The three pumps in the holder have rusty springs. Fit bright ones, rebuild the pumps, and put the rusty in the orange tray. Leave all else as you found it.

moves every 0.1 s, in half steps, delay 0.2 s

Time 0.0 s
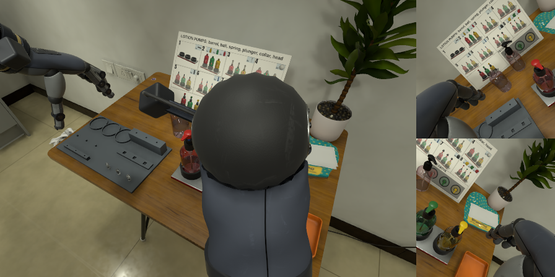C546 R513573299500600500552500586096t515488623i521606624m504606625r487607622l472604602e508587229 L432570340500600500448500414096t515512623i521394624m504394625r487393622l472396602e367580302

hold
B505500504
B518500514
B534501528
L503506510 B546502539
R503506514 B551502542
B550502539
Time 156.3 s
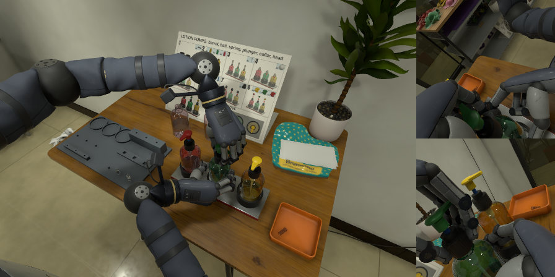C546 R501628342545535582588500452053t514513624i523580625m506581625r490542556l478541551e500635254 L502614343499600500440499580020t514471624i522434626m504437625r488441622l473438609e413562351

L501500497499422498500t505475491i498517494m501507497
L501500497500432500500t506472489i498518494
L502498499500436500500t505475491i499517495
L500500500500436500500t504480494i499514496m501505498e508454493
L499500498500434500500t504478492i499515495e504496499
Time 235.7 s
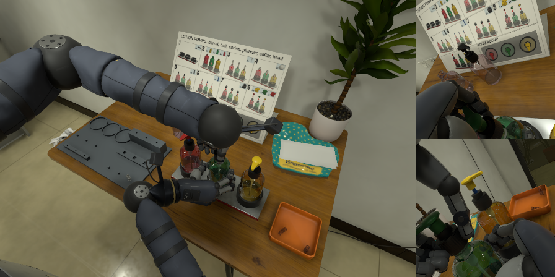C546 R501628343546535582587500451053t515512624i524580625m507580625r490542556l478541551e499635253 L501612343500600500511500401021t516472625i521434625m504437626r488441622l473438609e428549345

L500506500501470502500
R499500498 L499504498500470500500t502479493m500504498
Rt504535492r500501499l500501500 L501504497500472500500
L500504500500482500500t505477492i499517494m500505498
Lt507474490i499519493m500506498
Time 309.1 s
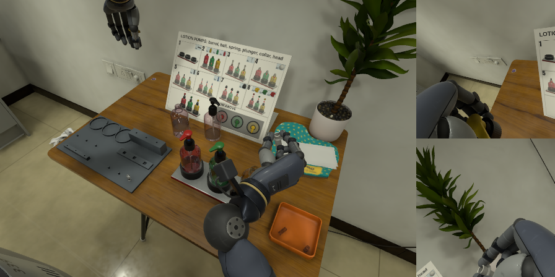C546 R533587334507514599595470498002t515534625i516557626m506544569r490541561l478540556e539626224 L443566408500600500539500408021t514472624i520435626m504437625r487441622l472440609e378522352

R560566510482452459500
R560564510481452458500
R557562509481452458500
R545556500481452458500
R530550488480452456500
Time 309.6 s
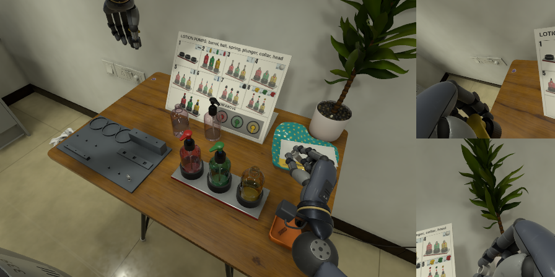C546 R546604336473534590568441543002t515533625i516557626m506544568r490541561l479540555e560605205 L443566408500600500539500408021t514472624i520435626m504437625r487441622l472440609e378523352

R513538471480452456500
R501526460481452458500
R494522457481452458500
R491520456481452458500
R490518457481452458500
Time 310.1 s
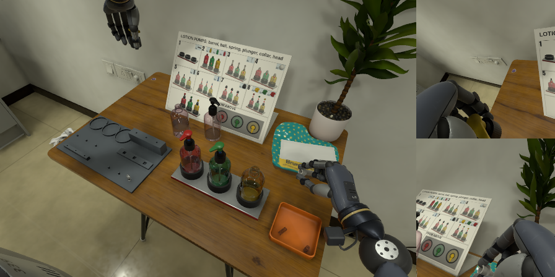C546 R552616331458563565516434574002t515533625i516557626m506544568r490541561l479540555e560605204 L443566408500600500539500408021t514472624i520435626m504437625r487441622l472440609e378523352

R490518457481452458500e522470517
R487520456481452458500
R484520456481452458500
R485518457482452459500
R485520457482452459500
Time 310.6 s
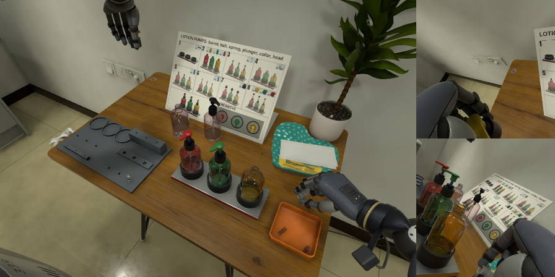C546 R550623318465587535459453578002t515533625i516557626m506544568r490541561l479540555e566596207 L443566408500600500539500408021t514472624i520435626m504437625r487441622l472440609e378523352

R485520457482454459500
R485518460484458463500
R489514471488468472500
R494508483492480484500
R496504490496490493500
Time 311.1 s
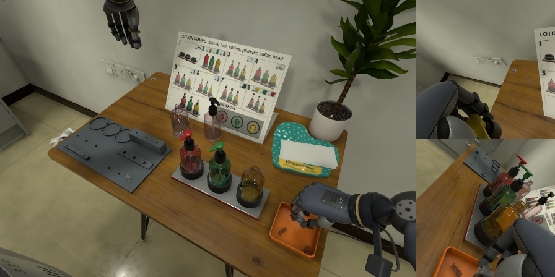C546 R547629306492599510418488556002t515533625i516557626m506544568r490541561l479540555e570590212 L443566408500600500539500408021t514472624i520435626m504437625r487441622l472440609e378523352

hold
hold
hold
R500506500502502499500
R499514498
R498526497503502498500
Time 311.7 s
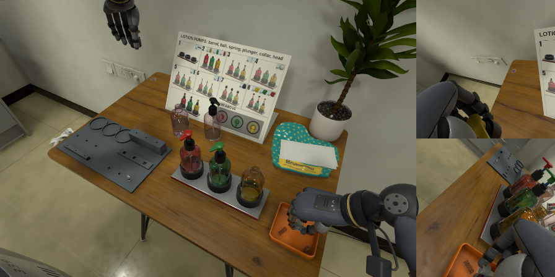C546 R546630303498600505412496548002t515533625i516557626m506544568r490541561l479540555e570589214 L443566408500600500539500408021t514472624i520435626m504437625r487441622l472440609e378523352

R498532497505504497500
R498528497505504497500 Lt503473490
R500520496510502496500
R497516492529502486500
R495514489551500473500
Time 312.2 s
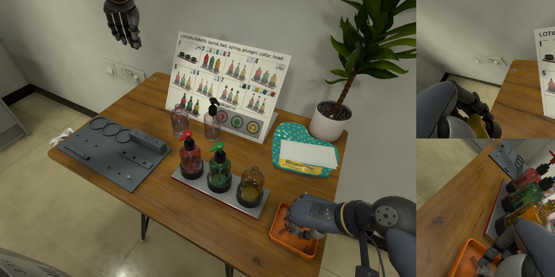C546 R546636303501600509414496550002t515533625i516557626m506544568r490541561l479540555e569591211 L443566408500600500539500408021t514472624i520435626m504437625r487441622l472440609e378523352

R495510489555500471500
R495506492545500477500
R498502497527500486500
R497502499
R496498505498506501500
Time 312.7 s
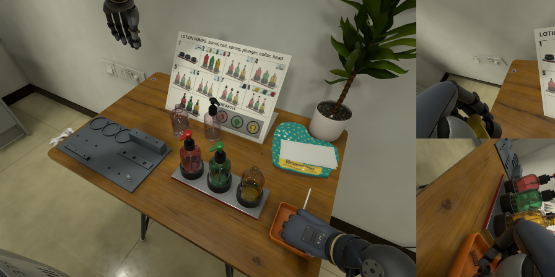C546 R546639302519588544413495549002t515533625i516557626m506544568r490541561l479540555e567587194 L443566407500600500539500408021t514472624i520435626m504437625r487441622l472440609e378523352

R494494509492514505500
R489492516486524504500
R482492523483536503500
R478498525492542495500
R479506523505542485500
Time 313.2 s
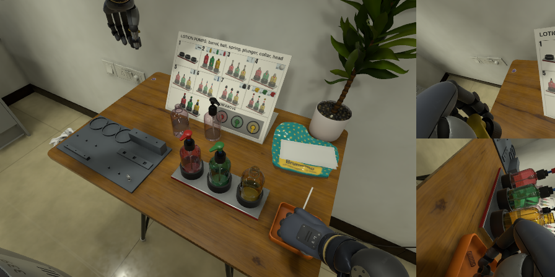C546 R544638304524588540418496557002t515533625i516557626m506544568r490541561l479540555e567588195 L443566408500600500539500408021t514472624i520435626m504437625r487441622l472440609e378523352

R481510514517532475500e458570500
R485510507524520471500e439582481
R492510498524510474500e440568471
R496508498518504477500e444554471
R492502503518500479500e418572474
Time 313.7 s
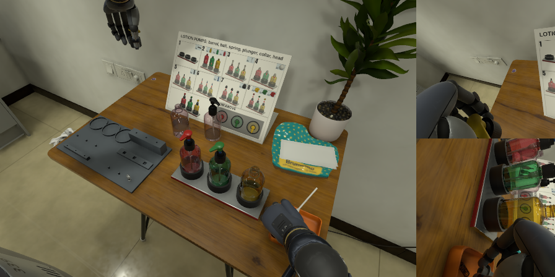C546 R540639309547581536439501579002t515533625i516557626m506544568r490541561l479540555e559604199 L443566408500600500539500408021t514472624i520435626m504437625r487441622l472440609e378522352

R492502503516498481500e351610473
R497508495516500481500e296620479
R501512490515502479500e297588488
R502510492512502481500e369542494
R503504498e445514499
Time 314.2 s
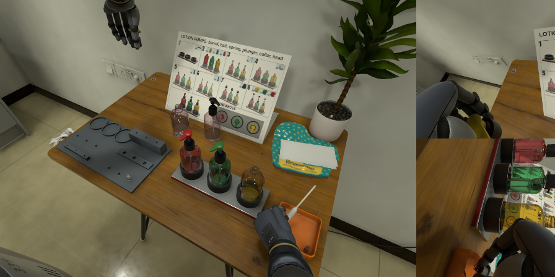C546 R539640309560564547440498580002t515533625i516557626m506544568r490541561l479540555e528627192 L443566408500600500539500408021t514472624i520435626m504437625r487441622l472440609e378522352

R507494503e491504508
R509486506496502505500e514502519
R514470510490500514500e538502538
R519460512483500522500e557500557
R523454507474500530500e574494574
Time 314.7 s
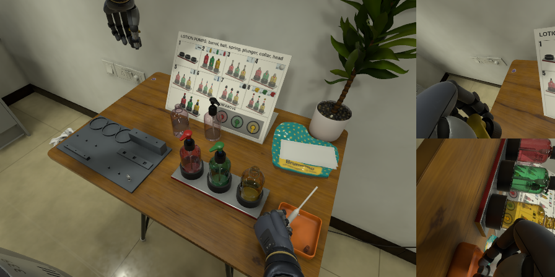C546 R541639309566558549441499581002t515533625i516557626m506544568r490541561l479540555e512633193 L443566408500600500539500408021t514472624i520435626m504437625r487441622l472440609e378522352

R524452501468500539500e584486586
R524452497465500543500
R524456497465500543500
R517468497473500533500
R511478498482500521500
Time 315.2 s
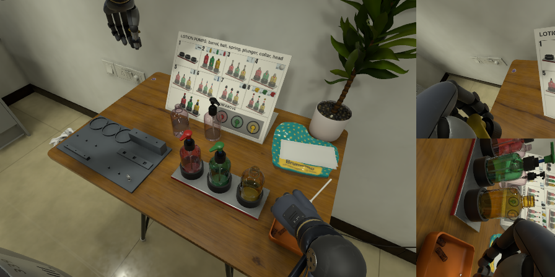C546 R546629309545584532441501581002t515533625i516557626m506544568r490541561l479540555e531630212 L443566408500600500539500408021t514472624i520435626m504437625r487441622l472440609e378523352

R506490499490500511500
Rt502507498i501494498
R500500500
hold
R498498501
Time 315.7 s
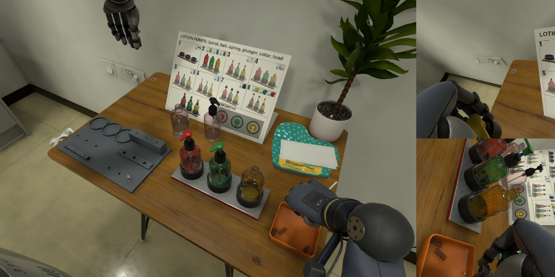C546 R548624308528594519440502580002t515533625i516557626m506544568r490541561l479540555e538626222 L443566408500600500539500408021t514472624i520435626m504437625r487441622l472440609e378523352

R496488500497498507500
R492474498491498515500
R485452498483496529500e544464536
R476434499478494544500e572440536
R475422497473494552500e578428534
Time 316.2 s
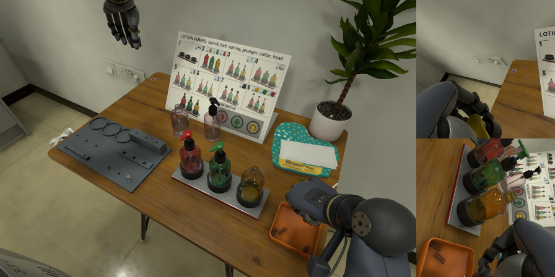C546 R547622308523596516440501580002t516534625i516557626m506544568r490541561l479540555e540625225 L443566408500600500539500408021t514472624i520435626m504437625r487441622l472440609e378523352

R472420496471494556500e568428530
R478432499478500559500t499507498e552440508
R487454506487510558500e535462481
R497480511499524555500e507500465
R505502516507534552500
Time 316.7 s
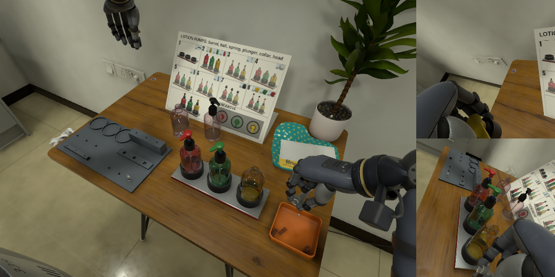C546 R538603307478597495438490578002t516534625i516557626m506544568r490541561l479540555e557608232 L443566408500600500539500408021t514472624i520435626m504437625r487441622l472440609e378522352

R509514518509538553500
R509516518511540552500
R507516519511540552500
R506518517510540550500
R504518518510540550500e424556472
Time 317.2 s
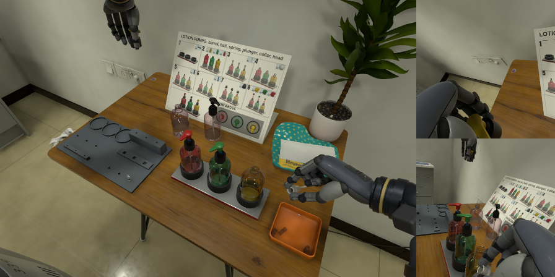C546 R538602312435575513475463589002t515534625i516557626m506544568r490541561l479540555e552616222 L443566408500600500539500408021t514472624i520435626m504437625r487441622l472440609e378522352

R503516517512540549500e419554475
R498504515512538546500e456524445
R492492514511538545500e505486410
R487476510513540544500e535460401
R481464507513542544500e535456417
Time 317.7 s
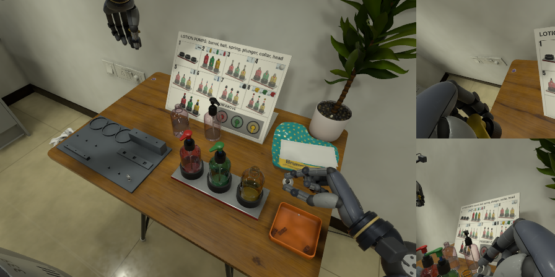C546 R538603318419537546527454584002t515534625i516557626m506544568r490541561l479540555e535628212 L443566408500600500539500408021t514472624i520435626m504437625r487441622l472440609e378523352

R475456509513542544500e527464441
R471452511514544545500e516478469
R473450510514546545500e497502495
R473452510512546546500e464532522
R473448510514546545500e434558548 Lt504473491i500521492m500508497
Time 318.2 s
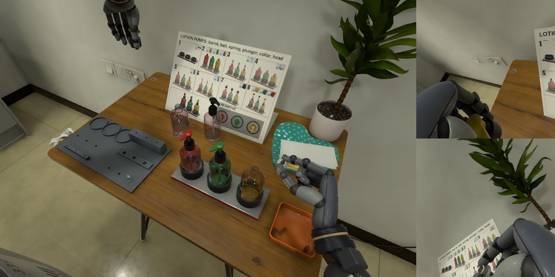C546 R533592322436499576572465560002t515534625i516557626m506544568r490541561l479540555e542619193 L443566408500600500539500408021t514472624i520435626m504437625r487441622l472440609e378523352

R471448514511546545500
R472450515507546541500
R473456514498546532500
R478470514482544521500e417532613
R482480513465544512500e461506623
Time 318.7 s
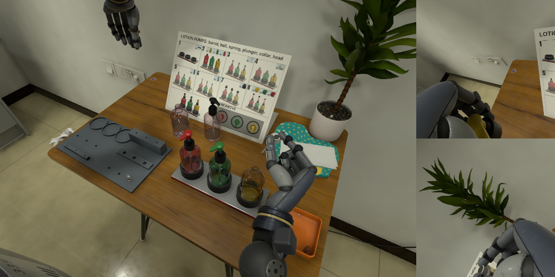C546 R528578325479472594598496521002t515534625i516557626m506544568r490541561l479540555e525632208 L443566408500600500539500408021t515472624i522435625m503437625r487441622l472440609e378523352

R483488515454542505500e497484636
R483494515450540503500e502468640
R485502514456536501500t502507498e483470617
R489510512465528501500e469478578
R494518509477520500500e473490540
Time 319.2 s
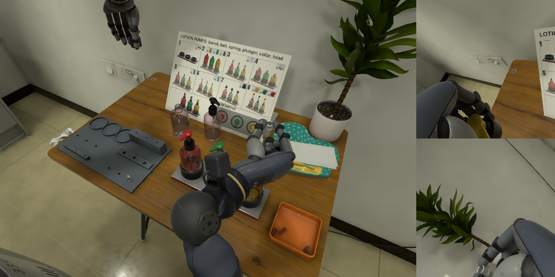C546 R524574329519502598598506481002t515534625i516557626m506544568r490541561l479540555e515633241 L443566408500600500539500408021t515472624i522435625m503437625r487441622l472440609e378522352

R499518503
R502514499
R502506499498500501500
hold
hold
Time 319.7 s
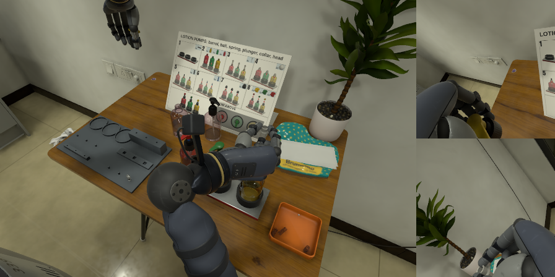C546 R523578331533519592594502466002t516534625i516557626m506544568r490541561l479540555e510630251 L443566408500600500539500408021t515472624i522435625m503437625r487441622l472440609e378522352

hold
hold
hold
R500500500
R500502500501502497500
R500508500
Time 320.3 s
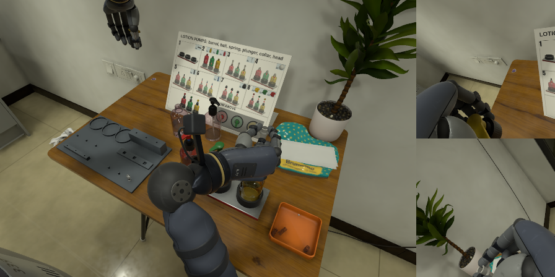C546 R523578331533519592594502466002t516534625i516557626m506544568r490541561l479540555e510630251 L443566408500600500539500408021t515472624i522435625m503437625r487441622l472440609e378522352

R498514501499500498500
R497522499499502498500
R499530498
R500546500500504500500e504510472
R500560500500506500500e503512467
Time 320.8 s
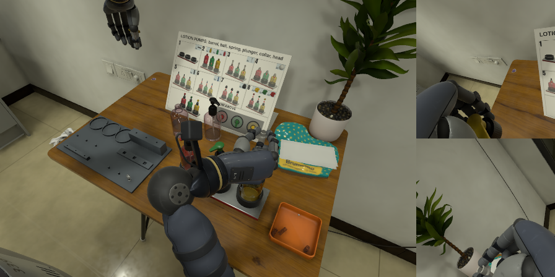C546 R522582331535519592593500464002t516534625i516557626m506544568r490541561l479540555e510631249 L443566408500600500539500408021t515472624i522435625m503437625r487441622l472440609e378522352

R500568500500508500500e498512463
R498568501500506500500e497512464
R497562499500506500500e495508470
R499552498e495508477
R500542500500504500500e497504483
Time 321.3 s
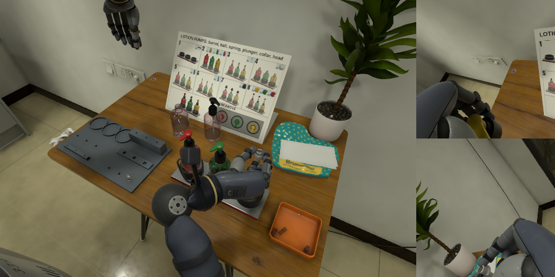C546 R522598331540519590591500459002t516534625i516557626m506544568r490541561l479540555e510634240 L443566408500600500539500408021t515472624i522435625m503437625r487441622l472440609e378522352

R500536500498504501500
R500532500498504501500t500507498
R500530500
R500522500500502500500
R499514498t500505499i501495499
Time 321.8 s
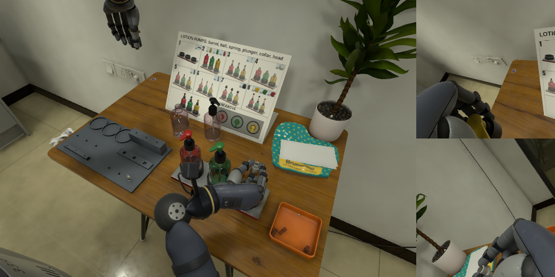C546 R522609331543519588590500456002t516534625i516557626m506544568r490541561l479540555e508635236 L443566408500600500539500408021t515472624i522435625m503437625r487441622l472440609e378522352

Rt500502500i500498500
R500502500t500499500i500501500
Rt500498500i500502500
Rt500497499i500503499
R500500500t500496500i499504500
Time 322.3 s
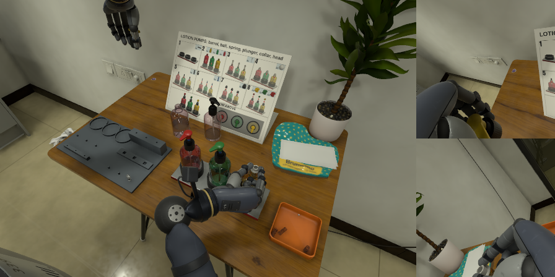C546 R522612331544519588589500455003t516533625i516558627m506544568r490541561l479540555e508636234 L443566408500600500539500408021t515472624i522435625m503437625r487441622l472440609e378522352

Rt500488500i499513499m500500502r500500502l500500502
Rt499490500i499511499
Rt500495500i500507499m500500502
Rm500500502r500500502l500500502
Rt500501500m500500502
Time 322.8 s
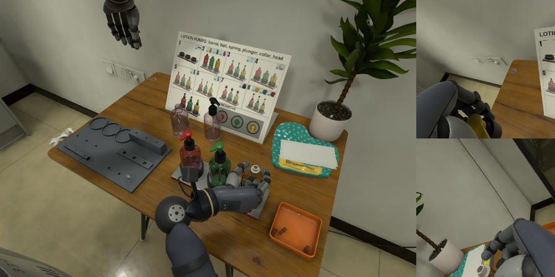C546 R522612331544519588589500455020t515522625i515570625m506544570r490541562l479540557e508636235 L443566408500600500539500408021t515472624i522435625m503437625r487441622l472440609e378522352

Rm500500502r500500502 Lt505473490i498521491m501508496
Rm500500502r500500502l500499501
Rm500500502
Rr500499501
Rl501500501
hold
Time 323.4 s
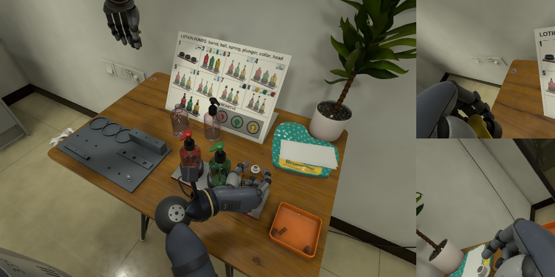C546 R522612331544519588589500455020t515523625i515571625m507543574r490541566l478539559e508636235 L443566408500600500539500408021t516472624i522436625m504438624r487441622l472440609e378522352

R499494498
R498486497 Lt502472490i498521492m501507498
R502474496497498499500
R508466497493494497500t500505500i500496500
R522466510481484493500t500506500i500495500e540492508
R540472522470472490500t500506500e565484509
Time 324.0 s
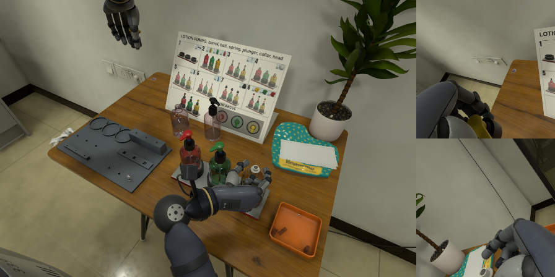C546 R522609330543520588590500456020t515523625i515571625m507544574r490540566l479539560e508636235 L443566408500600500539500408021t516472624i521436625m504438625r487441622l472440609e378522352

R556476533461464487500t500504500i500495500e580476507
R563482536456460485500t500504499i500496499m500500499r500500499l500500499e589468506
R561490530453458485500t500501500i500498500m500500501r499500500l500499500e596460499
R560500521453456485500t500503499i500497499m499500500r500500499l500500499e597454489
R557514509453456485500t500499500i500500501m500500501r500500501l500500501e596450476
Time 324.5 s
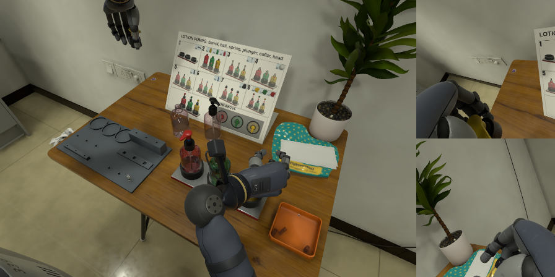C546 R533603337524542588597482482009t515530624i515564625m507544574r490540566l479539560e524631237 L443566408500600500539500408021t516472624i521436625m504438625r487441622l472440609e378523352

R556526498453458485500e590446467
R554532492453458485500
R551534492451456486500
R545538486451456486500
R537542479453458485500l500500499
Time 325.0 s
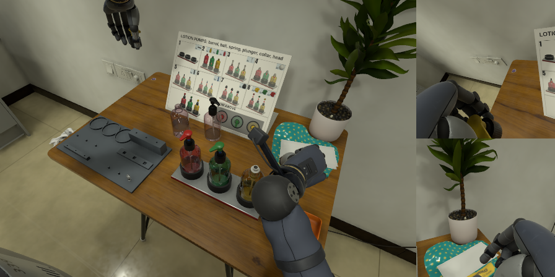C546 R547608338501575566591471531008t515530624i516563626m507543574r490540566l479539560e549617231 L443566408500600500539500408021t516472624i521436625m504438625r487441622l472440609e378522352

R525550468453458485500
R514554458453458485500
R506558454454458486500 Lt501472490i499521492
R505554455458462486500
R502540466469472489500
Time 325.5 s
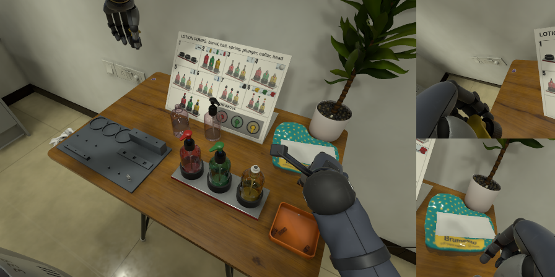C546 R555621330495596526566484573008t515530624i516563626m507543574r490540567l479539559e562604224 L443566408500600500539500408021t516472624i521436625m504438625r487441622l472440609e378522352

R501524478480482494500
R501512490
R501504497497498499500
hold
hold
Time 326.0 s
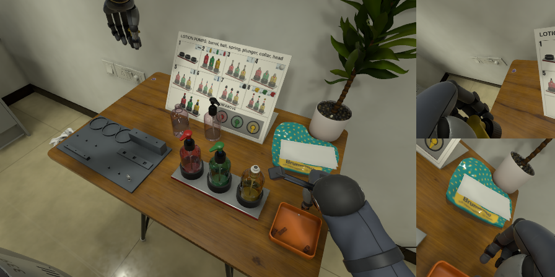C546 R556631321500600500547500588008t515530624i516563626m507543574r490540567l479539559e565599222 L443566408500600500539500408021t514472624i520436625m504437625r487441622l472440609e378522352

hold
R500504500
R502510499
R501522497
R501530497
R500534500
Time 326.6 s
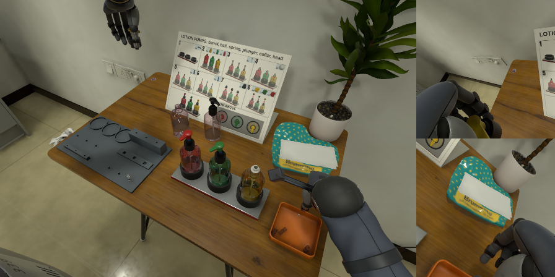C546 R556632321500600500547500588008t515530624i516563626m507543574r490540567l479539559e565600222 L443566408500600500539500408021t514472624i520436625m504437625r487441622l472440609e378522352

R500530500
R500528500
R500524500
R500516500
R500510500e502498499
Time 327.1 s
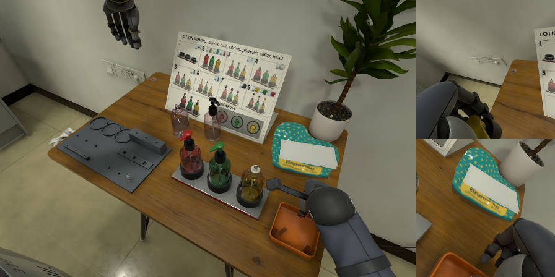C546 R556641321500600500547500588008t515530624i516563626m507543574r490540567l479539559e563602221 L443566408500600500539500408021t514472624i520436625m504437625r487441622l472440609e378522352

hold
hold
hold
Rt499504500i500493499
R500500500
Rt500504500i501494500
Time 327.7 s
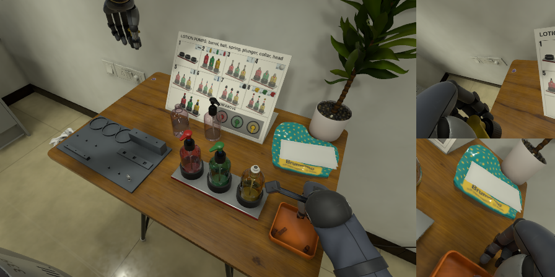C546 R556643321500600500547500588008t515530624i516563626m507543574r490540567l479539559e563603220 L443566408500600500539500408021t514472624i520436625m504437625r487441622l472440609e378523352

Rt500504500i500496500
Rt500504500i500496500
Rt500504500i501495500
Rt500504500
Rt500504500i500498500
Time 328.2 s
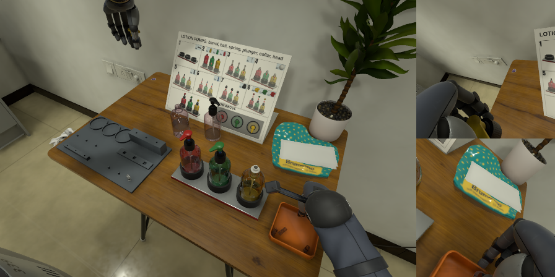C546 R556643321500600500547500588000t515537624i516554626m507543574r490540567l479539559e563603220 L443566408500600500539500408021t514472624i520436625m504437625r487441622l472440609e378523352

Rt500503499i500495498m500500499r500500499
Rt501506498i501491497m500500497r500500497l500500498
Rl501500497
Rt501508497m500500497r500500497
Rm500500497r500500497l501501497
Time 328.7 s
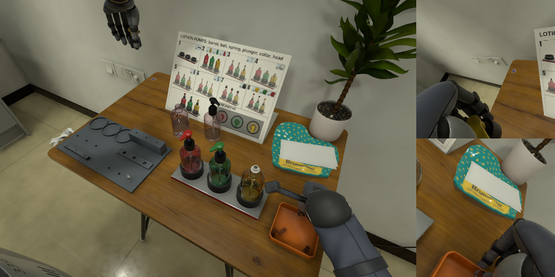C546 R556643321500600500547500588000t515538624i516552626m507544572r490540565l478539558e563603220 L443566408500600500539500408021t514472624i520436625m504437625r487441622l472440609e378523352

Rm500500497r500500497
Rm500500497r500500497l500500498
R500496500m500500497r500500497l500500498
R500488500
R500486500m500500497r500501498l500501499
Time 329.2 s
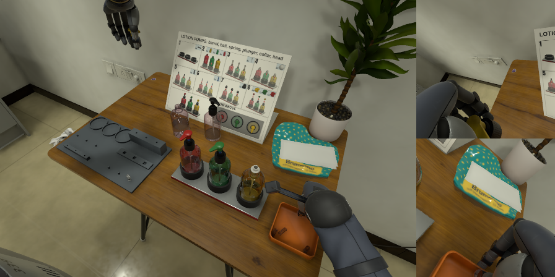C546 R556643321500600500547500588000t515538624i516552626m507544568r490540560l479540554e563603220 L443566408500600500539500408021t514472624i520436625m504437625r487441622l472440609e378523352

hold
R500502500
R500510500m500501499r499502499l500501499
R499512498
hold
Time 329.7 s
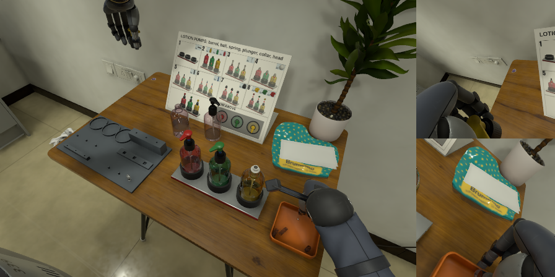C546 R556641321500600500547500588000t515538624i516552626m507544564r490541558l479541553e563602220 L443566408500600500539500408021t514472624i520436625m504437625r487441622l472440609e378523352

R500502500t501504499i501496499
Rt500499500i500499500m500499500r501499500l500499501
Rt500498500i500501500 Lt504472490i500520493m501508496
Rt500497500i499503500
Rt500497500i499505500
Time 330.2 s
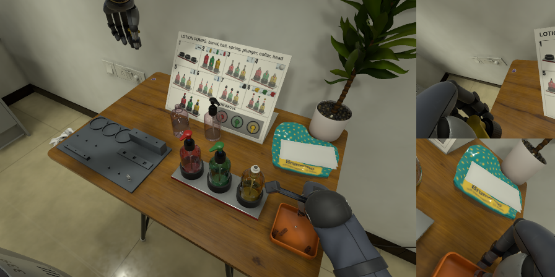C546 R556643321500600500547500588000t515537624i517552626m507544564r490542557l478541552e563603220 L443566408500600500539500408021t514472624i520436625m504437625r487441622l472440609e378523352

Rt500493500i498513500m500500503r500499502l501500501
Rt500493500i498516498m500500506r499500504l500500502
Rt500497500i499509499m500500506r499499503
Rm500500503l501498503
Ri500499501m500500502r500500502l501498503
